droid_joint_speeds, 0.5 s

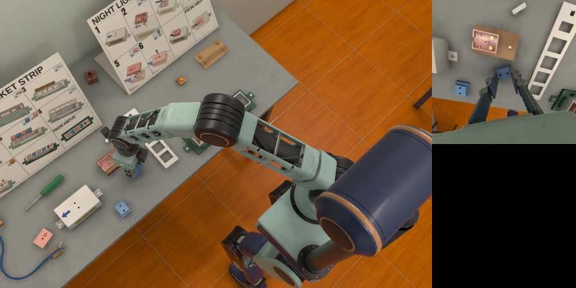R joints -34 50 -4 92 5 38 1, 492 281 33, 0 0 -100, 44 -90 0, 33. Torso joints 386. Base. Camera 26 489 1467, 23 -29 -93, -69 -72 6

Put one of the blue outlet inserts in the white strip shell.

[0.00, -0.03, 0.00, 0.00, 0.00, 0.04, 0.01, 0.83, 0.000, 0.000, 0.000, 0.000]
